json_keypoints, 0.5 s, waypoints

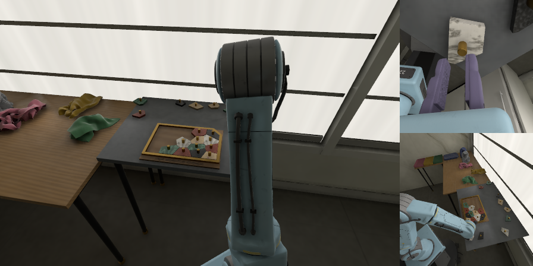R 396 -245 896, 0 0 -100, 36 -93 0, 21. Base. Head -27 40. Camera 16 146 1445, 68 -35 -64, -45 -89 0
{"arm": {"points": [396.0, -244.6, 1016.2, 388.7, -225.5, 896.1, 403.6, -263.9, 896.2]}, "base": [0.0, 0.0, 0.000], "head": [-0.470, 0.698]}

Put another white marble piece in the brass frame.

{"arm": {"points": [397.8, -245.4, 988.3, 390.3, -226.4, 868.3, 405.2, -264.7, 868.3]}}
